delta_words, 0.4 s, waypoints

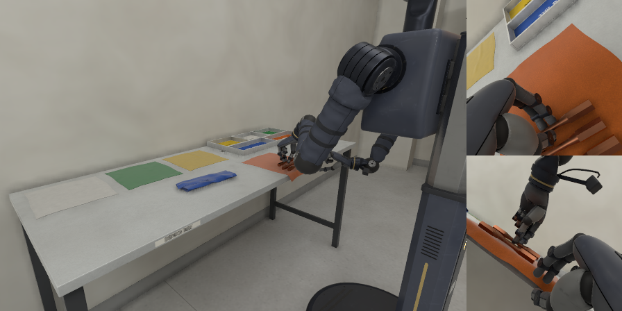R 423 418 1196, -78 57 26, -54 -82 18, 13, tips 15 33 124, 24 61 125, 6 61 125, -10 41 66, -21 39 59. L 260 386 1203, 0 100 0, 74 0 -67, 4, tips 15 -37 124, 24 -56 125, 7 -56 125, -10 -43 56, -22 -41 51. Base. Camera 1211, 0 29 96, 100 0 0

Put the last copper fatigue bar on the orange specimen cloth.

R right 0 open 1t500501500i500499500r500500500l499500500 L right 2 down 7 near 1 close 4t502484494i498508497m499508496r500500500l501501501
